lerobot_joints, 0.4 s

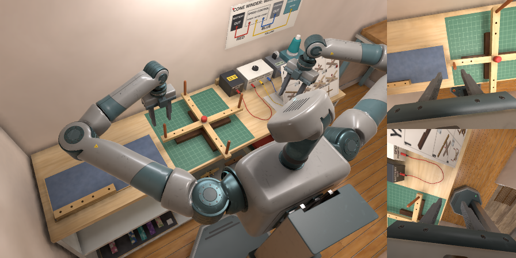R joints 135 73 -121 131 -67 86 -51, 407 -352 249, -3 14 -99, -97 -25 0, 60. L joints 94 45 -82 115 98 -99 76, 539 212 222, 0 0 -100, 9 -100 0, 60. Torso joints 729. Base. Camera -155 410 1101, 54 -27 -80, -42 -90 3
{"right_j1.pos": 134.9, "right_j2.pos": 73.0, "right_j3.pos": -121.2, "right_j4.pos": 130.6, "right_j5.pos": -67.0, "right_j6.pos": 85.9, "right_j7.pos": -50.5, "right_grip.pos": 47, "left_j1.pos": 94.5, "left_j2.pos": 44.7, "left_j3.pos": -81.6, "left_j4.pos": 114.8, "left_j5.pos": 97.7, "left_j6.pos": -98.8, "left_j7.pos": 76.1, "left_grip.pos": 47, "t1.pos": 728.9, "forward.pos": 0.0, "left.pos": 0.0, "turn_left.pos": 0.0}

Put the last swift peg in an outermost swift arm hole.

{"right_j1.pos": 134.5, "right_j2.pos": 73.1, "right_j3.pos": -121.4, "right_j4.pos": 130.8, "right_j5.pos": -67.4, "right_j6.pos": 85.6, "right_j7.pos": -50.6, "right_grip.pos": 47, "left_j1.pos": 96.6, "left_j2.pos": 58.2, "left_j3.pos": -79.0, "left_j4.pos": 122.6, "left_j5.pos": 102.2, "left_j6.pos": -101.9, "left_j7.pos": 71.1, "left_grip.pos": 47, "t1.pos": 732.4, "forward.pos": 0.0, "left.pos": 0.0, "turn_left.pos": 0.0}
